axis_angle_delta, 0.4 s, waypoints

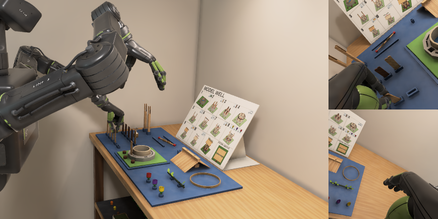R 426 9 393, 0 0 -100, 100 0 0, 96, tips 15 -12 123, 21 106 124, 4 106 125, -13 107 122, -28 104 102. L 361 513 78, 0 0 -100, -96 -28 1, 0, tips 15 -38 125, 17 -52 126, 6 -44 74, -10 -40 66, -21 -39 59. Base. Camera 330 -1023 601, 16 95 -26, 99 -15 4

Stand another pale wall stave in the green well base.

right position: 0.0 0.0 0.0; thumb: 0.0 0.0 0.0
left position: 0.0 0.1 0.3; thumb: 0.1 -1.4 -0.5; index: 0.3 1.5 -0.6; middle: 0.0 0.0 -0.5; ring: 0.0 0.0 -0.5; little: 0.1 -0.1 -0.3
base: 0.0 0.0 0.0
